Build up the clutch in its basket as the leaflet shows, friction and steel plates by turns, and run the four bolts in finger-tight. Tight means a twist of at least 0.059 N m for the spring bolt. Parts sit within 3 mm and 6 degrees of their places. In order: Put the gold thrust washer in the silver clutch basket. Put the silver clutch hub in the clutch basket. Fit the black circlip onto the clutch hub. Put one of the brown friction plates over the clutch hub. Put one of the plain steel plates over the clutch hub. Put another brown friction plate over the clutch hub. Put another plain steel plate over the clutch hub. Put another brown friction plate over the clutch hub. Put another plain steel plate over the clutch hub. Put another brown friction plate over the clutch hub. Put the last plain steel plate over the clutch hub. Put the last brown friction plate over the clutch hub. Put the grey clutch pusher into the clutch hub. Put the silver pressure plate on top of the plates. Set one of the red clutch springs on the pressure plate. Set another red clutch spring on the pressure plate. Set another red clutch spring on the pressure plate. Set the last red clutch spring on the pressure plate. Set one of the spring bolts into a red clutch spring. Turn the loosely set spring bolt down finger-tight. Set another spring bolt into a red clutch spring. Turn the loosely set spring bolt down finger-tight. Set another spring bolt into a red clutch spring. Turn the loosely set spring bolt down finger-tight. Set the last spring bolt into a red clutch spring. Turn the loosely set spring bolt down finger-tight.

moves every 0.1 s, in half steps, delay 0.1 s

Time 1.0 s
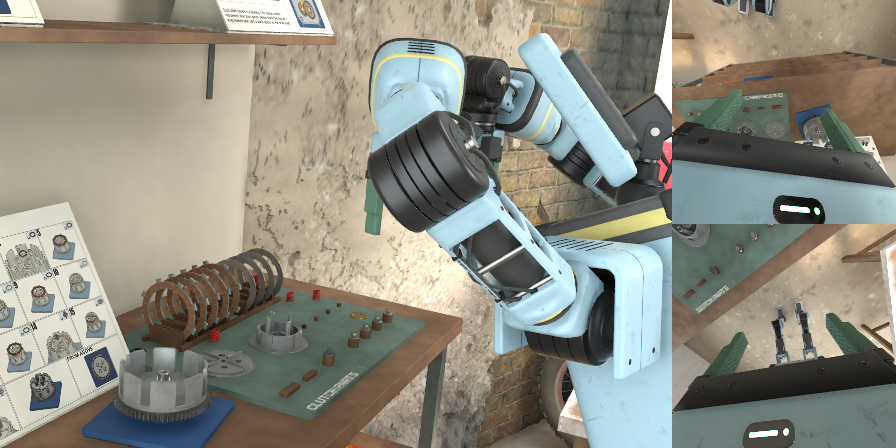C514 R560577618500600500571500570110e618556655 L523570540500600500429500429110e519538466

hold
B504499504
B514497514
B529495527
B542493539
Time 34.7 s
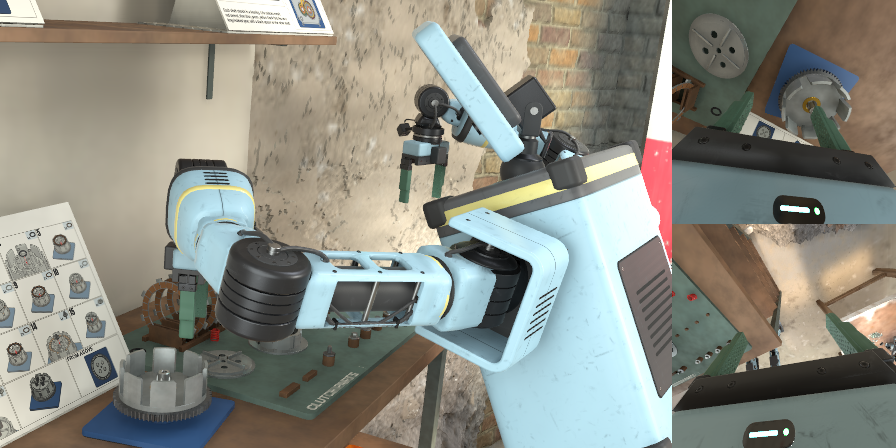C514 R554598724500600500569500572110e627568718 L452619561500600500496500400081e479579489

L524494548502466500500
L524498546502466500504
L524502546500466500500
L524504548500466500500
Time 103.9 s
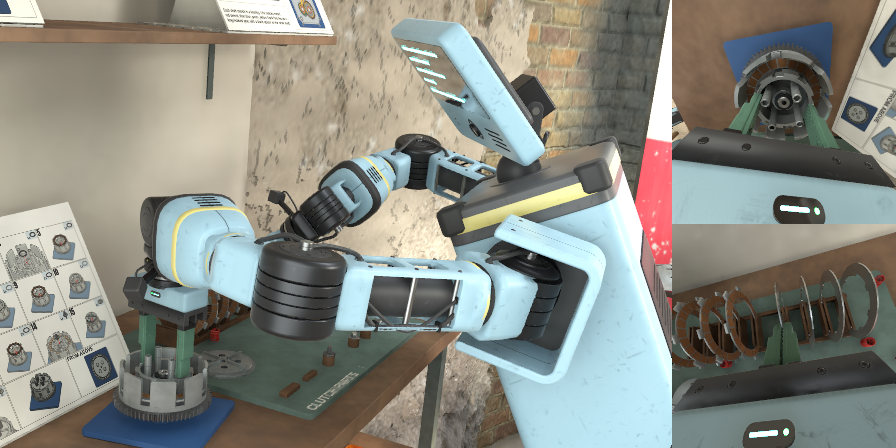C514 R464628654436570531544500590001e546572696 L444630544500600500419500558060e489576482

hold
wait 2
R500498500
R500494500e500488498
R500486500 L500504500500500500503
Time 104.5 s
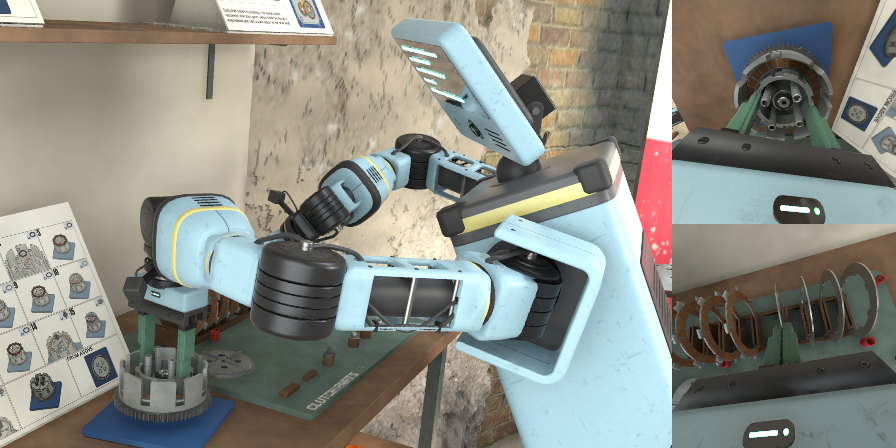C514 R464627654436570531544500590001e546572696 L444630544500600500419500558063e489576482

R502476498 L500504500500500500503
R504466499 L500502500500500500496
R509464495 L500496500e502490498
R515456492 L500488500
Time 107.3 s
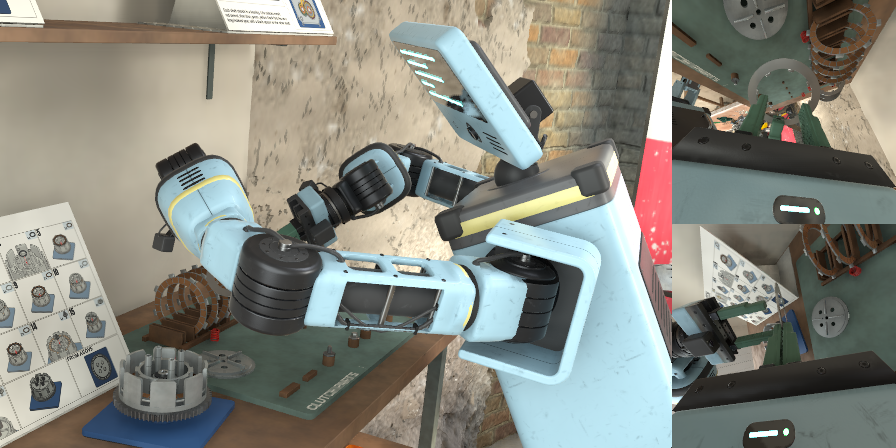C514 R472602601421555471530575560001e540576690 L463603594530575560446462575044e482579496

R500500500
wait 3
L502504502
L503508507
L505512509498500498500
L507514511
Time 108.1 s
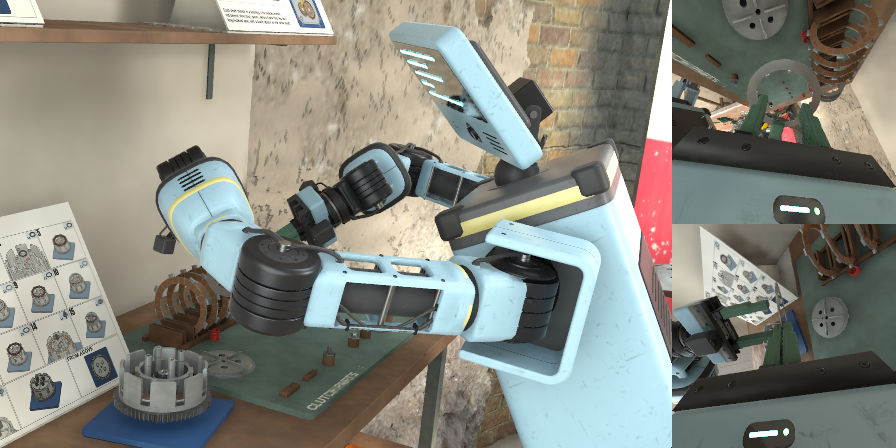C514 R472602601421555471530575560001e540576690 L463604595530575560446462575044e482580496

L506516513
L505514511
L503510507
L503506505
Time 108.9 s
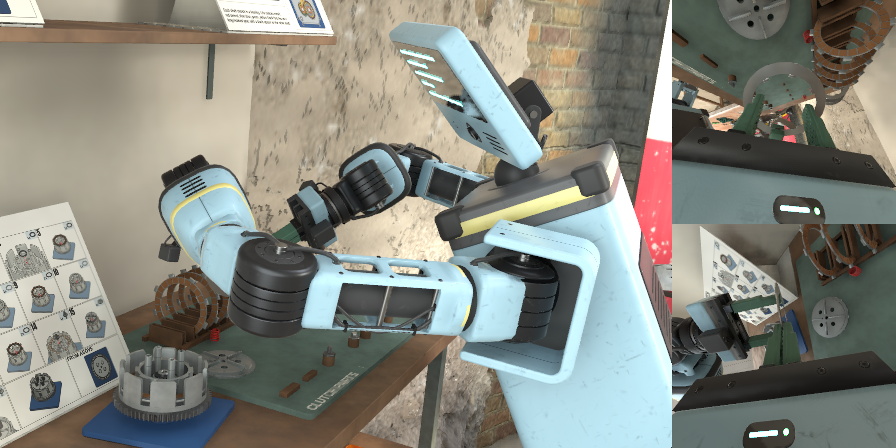C514 R472602601421555471530575560001e540576690 L465608598530575559446463575058e482581498

hold
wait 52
R500500500500500500514
R500500500500500500512
hold
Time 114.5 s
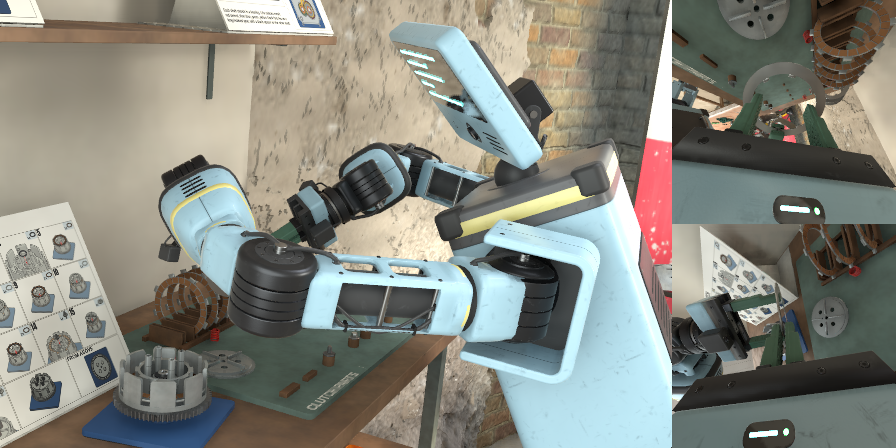C514 R472602601421555471530575560013e540576690 L465608598530575559446463575058e482581498

hold
R500500500500500500508
R502500500
R508496503
R515490506
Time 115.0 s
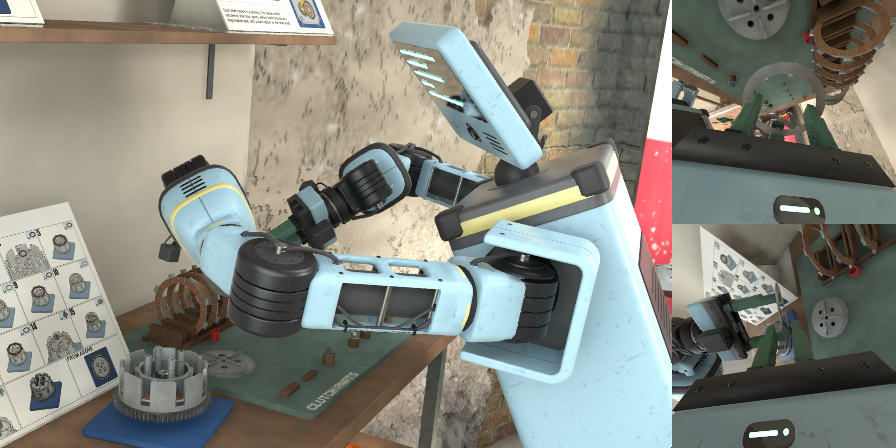C514 R472602601421555471530575560021e540576690 L465608598530575559446463575058e482581498

R521486507502500500500
R521486509504500499500
R511492510510500497500 L499500496498498500500
R496506512519502495500 L495502489496494501500
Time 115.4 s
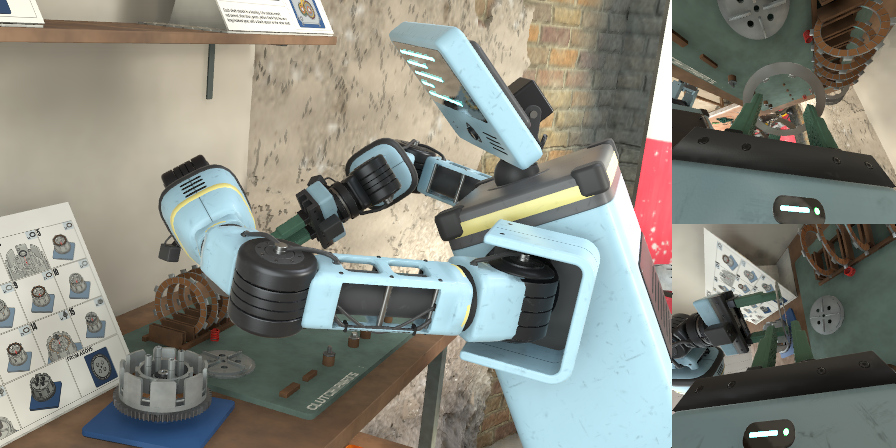C514 R476599602421555472530574561021e541574692 L465608598530575559446463575058e482581498

R482516510525502491500 L489504476490488501500e506484487
R472522510530502490500 L483508463484484500500
R468526510534504491500 L480508455482480501500
R466528511534504491500 L479512449478476501500
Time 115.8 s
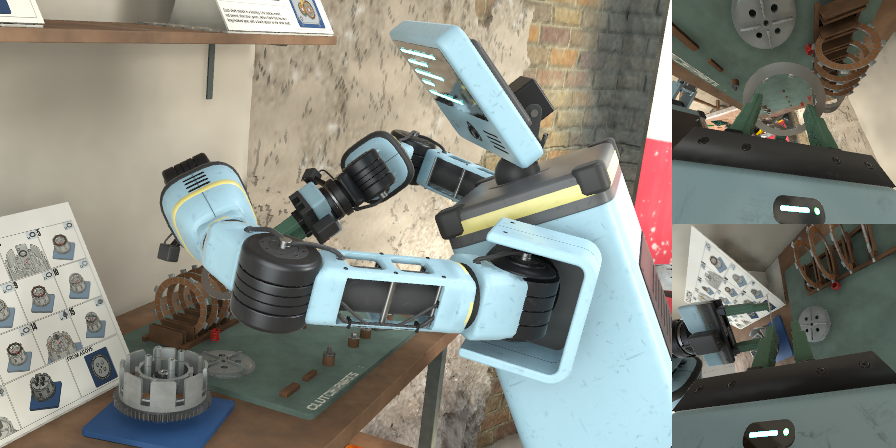C514 R473602605424563483534560572021e539568687 L462608593525579556440468573058e483579495

R466524509533504493500 L479508447477476503500
R468522512533502493500 L479510447477476503500
R468522512534502491500 L479510447478476501500
R468522512534504491500 L479510447476476501500
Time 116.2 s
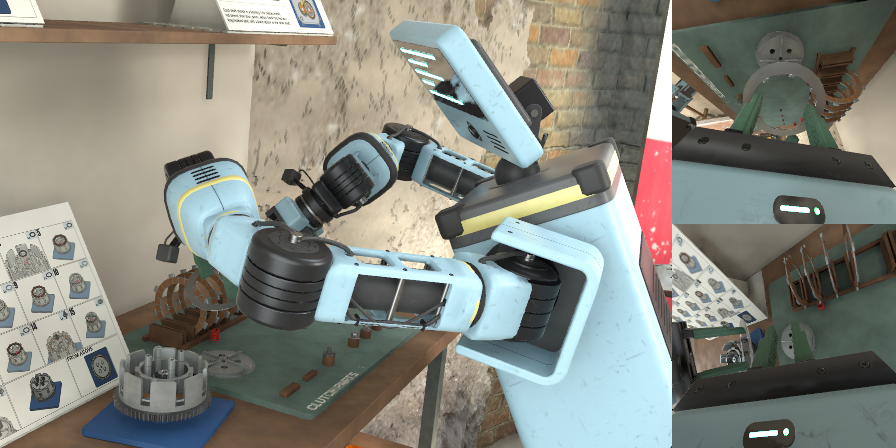C514 R466607607428570502539538584021e535565677 L458611582515588546428478566058e485576490

R468524512534504491500 L479508447476476501500
R468524512534504491500 L479508447478476501500
R468524512529502492500 L479508447478476501500e510480489
R470524512523502495500 L479508447476476501500
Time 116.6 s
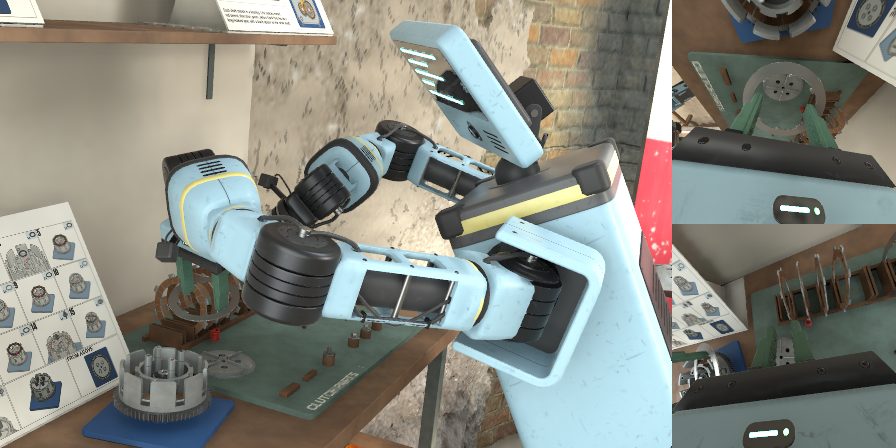C514 R459613610434572522543513589021e530563666 L453613570507594532417488554058e487573487

R472528514515502496500 L479508447475476503500
R472532514 L479512447477478503500
R474526510502500500500 L478514444480478501500
R481518507 L478516442480478501500
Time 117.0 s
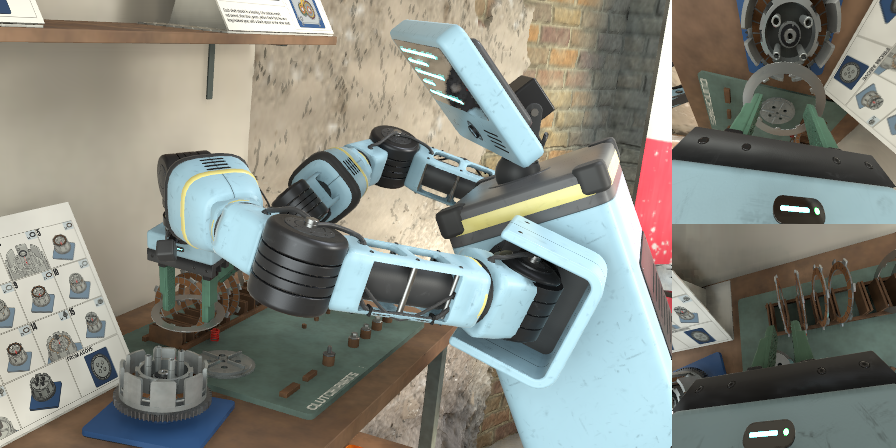C514 R452619613437571531545500590021e528566659 L449615559502599516408495540058e489570485

R489512505 L481520447482482501500
L484526453486486500500
L489530464490490501500
L493528477492494501500
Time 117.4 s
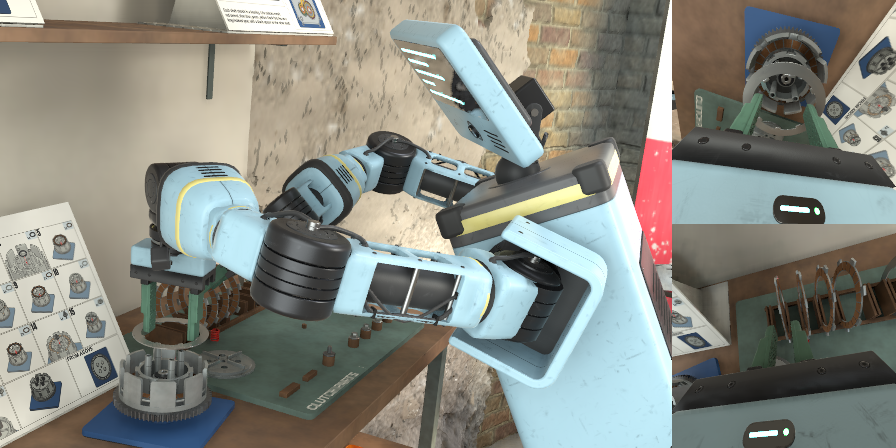C514 R450621614437571531545500589021e527568659 L445619548500600504404499528058e490571483

L498528488496496499500
L499528496
L500522500
L500514500
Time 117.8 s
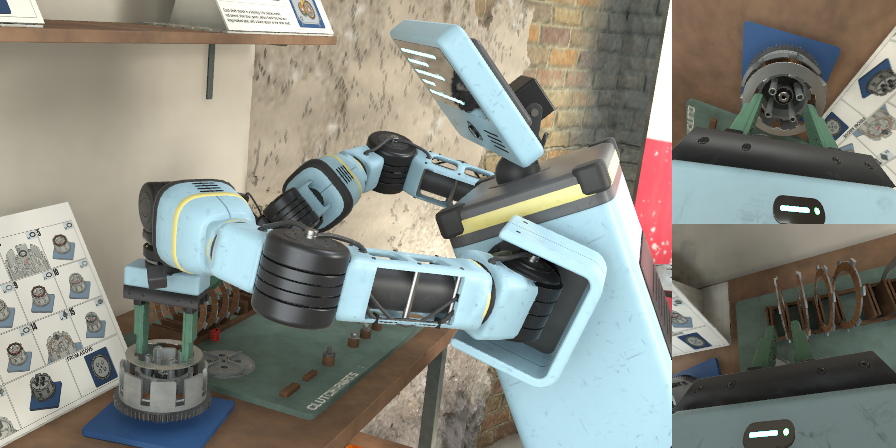C514 R450621614437571531545500590021e527568659 L444626544500600500403500524058e490573482

L500508500
L500504500
hold
hold
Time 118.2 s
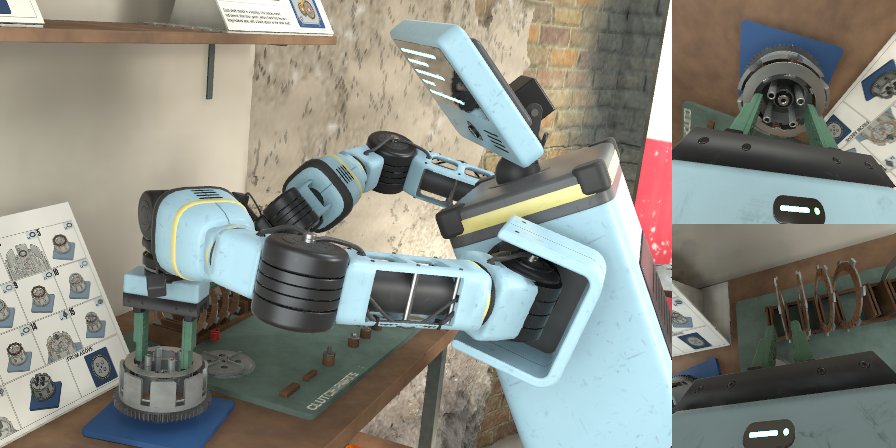C514 R450621614436571531545500590021e527568659 L444628544500600500403500524058e490574482

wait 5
R498502502
R495506503500500500497 L500502500
R491510505500500500507 L502502502
R487514506500500500496 L502504502500498500500
R485516508 L502504502
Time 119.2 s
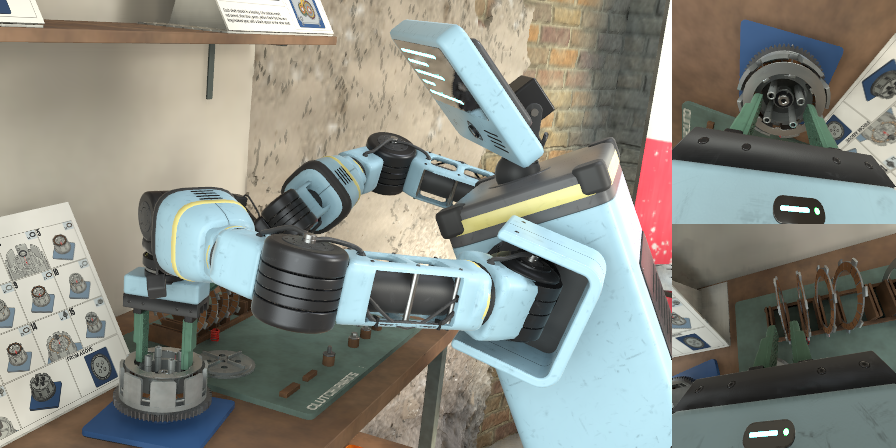C514 R449622614436571531545500590018e527569659 L444628544500600500403500524058e490574482

R485518506 L500506500
R489514505 L500506500
R492508503500500500486 L500506500
R496504501 L500504500
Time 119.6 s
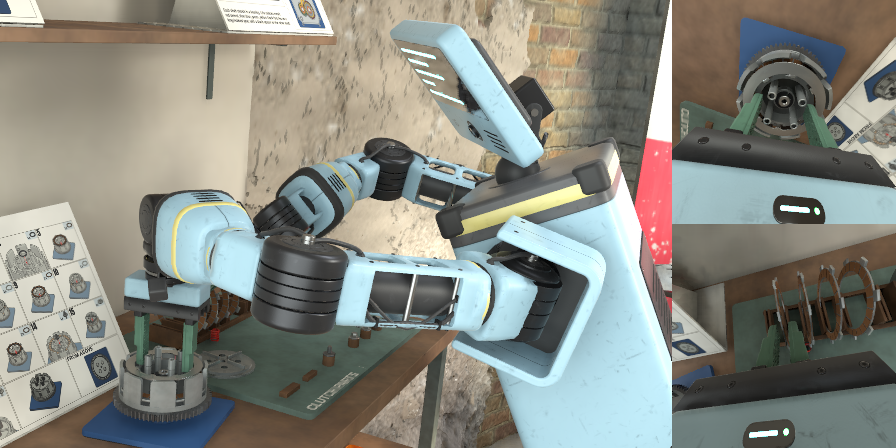C514 R446626616437571531545500589014e526571658 L444629544500600500403500523058e489575482

hold
hold
hold
L500500500
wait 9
L500502500500500500492
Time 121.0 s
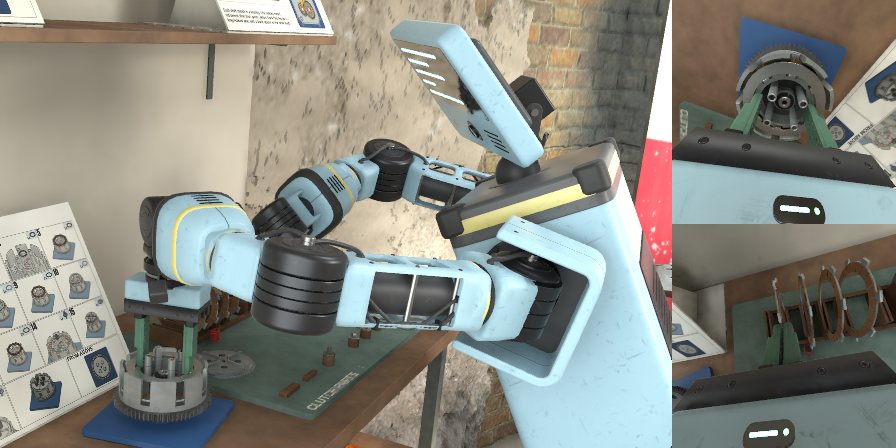C514 R445626616436570531545500589002e526571658 L444630544500600500403500523058e489575482

hold
hold
hold
hold
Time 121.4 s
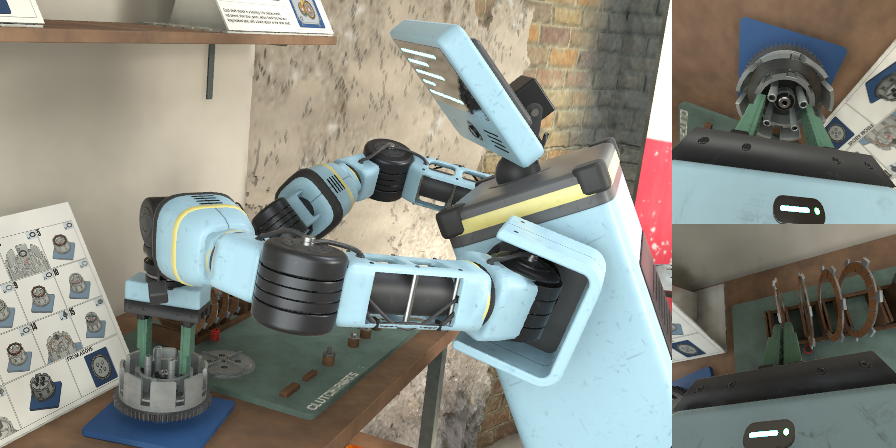C514 R445626616436570531545500589002e526571658 L444630544500600500403500523050e489575482

hold
hold
L500500500500500500505
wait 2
L498500500500500500497
R500500500 L498498500
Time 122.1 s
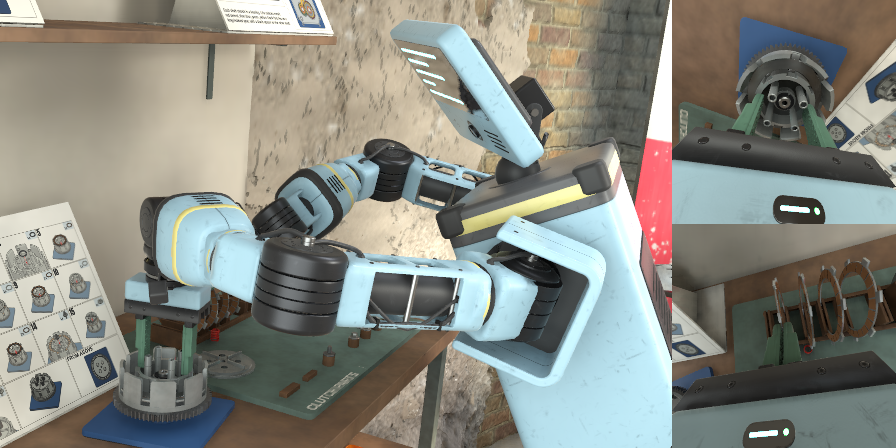C514 R445626616436570531545500589002e526571658 L444630544500600500403500523055e489575482

R500496500 L500496500
R500490500 L500490500
R500482500 L500482500
R502476498 L502474502
